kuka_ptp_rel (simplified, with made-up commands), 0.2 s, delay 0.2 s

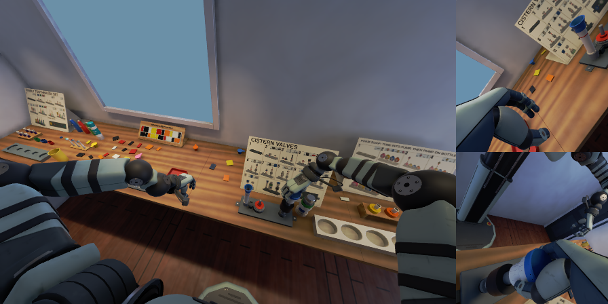R joints 110 13 12 66 -32 -65 -101, 520 -140 177, -1 1 -100, -55 84 1, 28, tips 13 18 104, 17 60 105, 3 57 105, -11 53 102. L joints 129 71 40 136 49 30 -42, 420 274 193, 0 0 -100, -100 8 0, 28, tips 13 -19 105, 20 -59 105, 5 -60 105, -8 -34 55. Torso joints 835. Base. Head 16 44. Camera 135 23 752, 69 20 -70, 28 -96 0

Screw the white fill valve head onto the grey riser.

R: PTP_REL {A1 3.19, A2 3.04, A3 0.95, A4 7.85, A5 5.24, A6 10.91, A7 5.60}
R: GRIP(13.6)
R: SET_thumb({thumb_x -1.6, thumb_y -6.5, thumb_z 3.0})
R: SET_index({index_x -0.4, index_y 3.8, index_z 1.1})
R: SET_middle({middle_x -0.4, middle_y 2.0, middle_z 0.2})
L: PTP_REL {A1 -0.25, A2 -0.07, A3 -0.05, A4 -0.15, A5 -0.29, A6 0.11, A7 -0.18}
SET_torso({t1 1.0})
